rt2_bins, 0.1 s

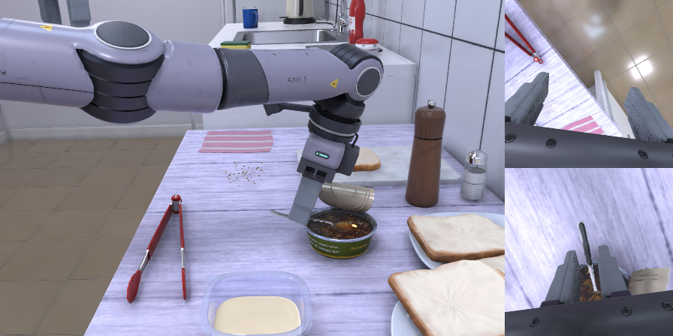R 539 -439 55, -16 26 -95, 85 53 0, 26. L 399 -59 302, 0 0 -100, 0 100 0, 94. Camera 62 -844 363, 64 68 -36, 72 -69 -3

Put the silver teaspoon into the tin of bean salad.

0 128 128 131 126 127 128 185 128 128 128 128 128 128 0
